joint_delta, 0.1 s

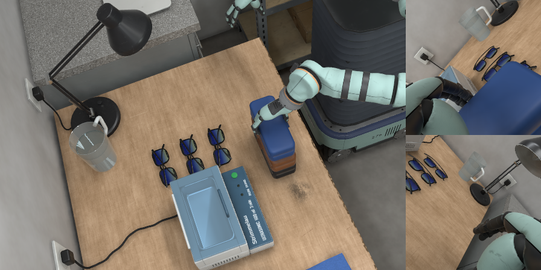R joints 118 33 -92 110 -140 93 -101, 465 44 225, 0 0 -100, 100 0 0, 81, tips 13 -10 103, 18 89 104, 3 89 105. L joints 39 86 -28 111 84 -70 58, 524 380 177, 0 0 -100, -100 1 0, 68, tips 12 2 104, 18 -78 105, 4 -79 105. Torso joints 206. Camera 728 1006 1359, -1 -49 -87, -94 30 -16

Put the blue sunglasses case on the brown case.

L489493497499482511499485t502469498i499522499m500512499
